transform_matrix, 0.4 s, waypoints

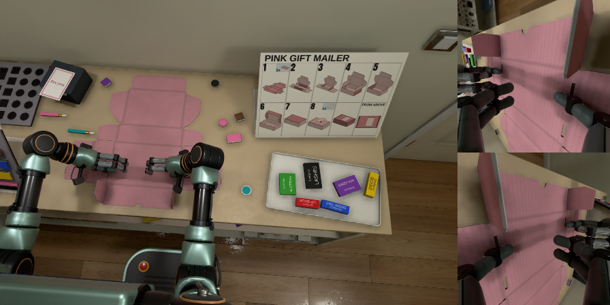R 436 -38 43, 0 67 -75, 0 75 67, 60, tips 0 -39 137, 12 37 138, -12 38 138. L 438 99 43, -1 -66 -75, 1 75 -66, 59, tips 0 39 137, 12 -38 138, -12 -38 138. Base. Camera 165 -270 1004, 34 2 -94, 7 -100 0
right matrix: -1.000 0.004 0.003 0.436 0.005 0.746 0.666 -0.038 0.000 0.666 -0.746 0.043; gripper: 0.060; thumb: 0.000 -0.039 0.137; index: 0.012 0.037 0.138; middle: -0.012 0.038 0.138
left matrix: -1.000 0.005 -0.008 0.438 0.009 0.749 -0.663 0.099 0.003 -0.663 -0.749 0.043; gripper: 0.059; thumb: 0.000 0.039 0.137; index: 0.012 -0.038 0.138; middle: -0.012 -0.038 0.138
base: 0.000 0.000 0.000

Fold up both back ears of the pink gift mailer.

right matrix: -1.000 0.008 0.010 0.441 0.013 0.766 0.643 -0.046 -0.003 0.643 -0.766 0.032; thumb: 0.000 -0.040 0.137
left matrix: -1.000 0.010 -0.008 0.444 0.013 0.765 -0.644 0.091 -0.001 -0.644 -0.765 0.033; gripper: 0.060; thumb: 0.000 0.039 0.138; middle: -0.012 -0.037 0.138
